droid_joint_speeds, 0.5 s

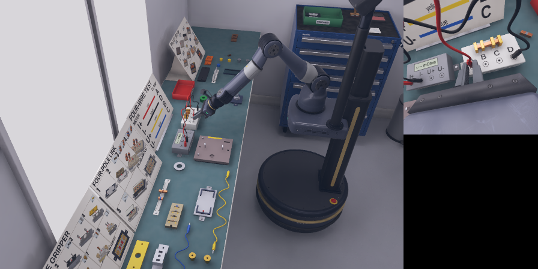R joints -23 56 79 -84 16 100, 680 194 80, 71 0 -71, 0 -100 0, 11. Torso joints 458. Base. Camera 330 1765 1335, 15 -74 -65, -98 -19 0

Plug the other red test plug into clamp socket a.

[0.00, 0.09, -0.02, -0.24, 0.00, 0.25, 1.00, 0.000, 0.000, 0.000, 0.000]
